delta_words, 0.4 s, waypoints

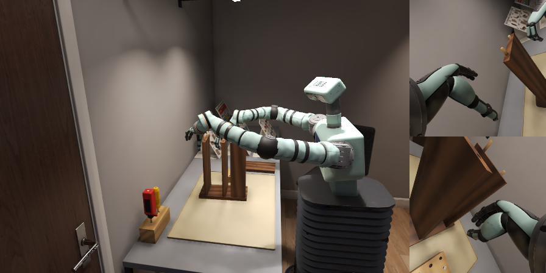R 74 582 1600, -10 99 -4, -96 -10 -25, 17, tips 13 25 104, 20 54 105, 5 54 105. L -71 468 1354, -15 96 23, 54 28 -80, 81, tips 13 10 103, 17 -89 104, 4 -90 105. Base. Camera 821, -1 31 95, 100 4 0

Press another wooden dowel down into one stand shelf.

R right 29 down 136 away 78 tipaway 1 cw 9 tipright 4 open 1t500500500i500500500m500500500 L right 33 up 16 away 97 tipaway 1 ccw 25 tipleft 1 close 1t500499500i500500501m500500500 B500500500
